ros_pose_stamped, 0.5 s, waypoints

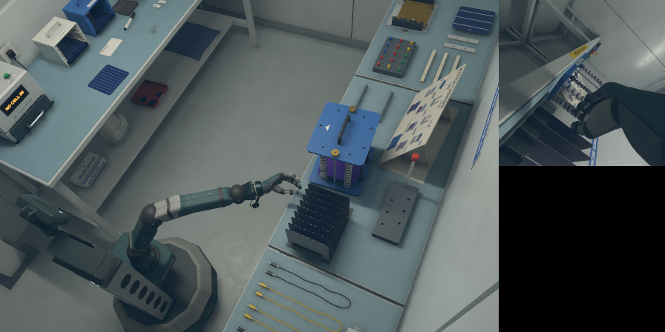R 481 -637 84, -2 -100 -3, 100 -2 6, 10, tips 15 35 124, 24 59 126, 6 60 125. Base. Camera -205 -1008 1564, 41 34 -85, 42 -89 -16
pose: {position: {x: 0.4808, y: -0.6374, z: 0.0842}, orientation: {x: 0.527, y: 0.488, z: -0.481, w: 0.502}}
gripper: {position: 0.0096}
thumb: {thumb_x: 0.0150, thumb_y: 0.0349, thumb_z: 0.1244}
index: {index_x: 0.0241, index_y: 0.0594, index_z: 0.1257}
middle: {middle_x: 0.0061, middle_y: 0.0595, middle_z: 0.1252}
base: {forward: 0.0000, left: 0.0000, turn_left: 0.000}

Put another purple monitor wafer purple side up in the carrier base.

pose: {position: {x: 0.4834, y: -0.6877, z: 0.0866}, orientation: {x: 0.514, y: 0.486, z: -0.512, w: 0.488}}
gripper: {position: 0.0104}
thumb: {thumb_x: 0.0151, thumb_y: 0.0348, thumb_z: 0.1244}
middle: {middle_x: 0.0061, middle_y: 0.0596, middle_z: 0.1251}
base: {forward: -0.0004, left: 0.0000, turn_left: 0.001}
